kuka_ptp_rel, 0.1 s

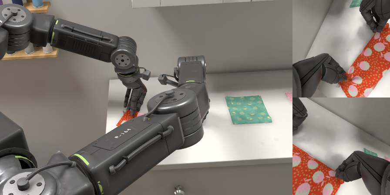R joints 89 7 -109 45 -83 59 -159, 651 -48 869, -33 -9 -94, 89 29 -34, 0, tips 13 32 105, 18 41 105, 4 40 106, -11 38 102, -23 40 92. L joints 96 23 -115 74 94 -64 64, 580 103 871, -45 -13 -88, -87 -19 47, 0, tips 11 -32 106, 16 -44 106, 2 -41 106, -11 -38 102, -23 -40 92. Torso joints 695. Camera -63 -586 1606, 57 57 -59, 68 -73 -4

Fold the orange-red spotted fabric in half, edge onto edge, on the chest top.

R: PTP_REL {A1 -0.04, A2 -0.21, A3 0.09, A4 -0.45, A5 0.10, A6 0.11, A7 -0.27}
R: GRIP(0.2)
R: SET_thumb({thumb_x -0.5, thumb_y -6.2, thumb_z 1.9})
R: SET_index({index_x 0.0, index_y 4.2, index_z 1.9})
R: SET_middle({middle_x -0.5, middle_y 4.6, middle_z 1.4})
R: SET_ring({ring_x -0.5, ring_y 4.5, ring_z 1.3})
R: SET_little({little_x -1.6, little_y 3.5, little_z 1.0})
L: PTP_REL {A1 -0.07, A2 -0.15, A3 0.11, A4 -0.50, A5 0.14, A6 -0.11, A7 -0.37}
L: SET_thumb({thumb_x 0.0, thumb_y 6.8, thumb_z 2.3})
L: SET_index({index_x 0.0, index_y -3.7, index_z 1.0})
L: SET_middle({middle_x -0.2, middle_y -3.7, middle_z 0.5})
L: SET_ring({ring_x -0.5, ring_y -4.0, ring_z 0.5})
L: SET_little({little_x -0.6, little_y -3.5, little_z 0.5})
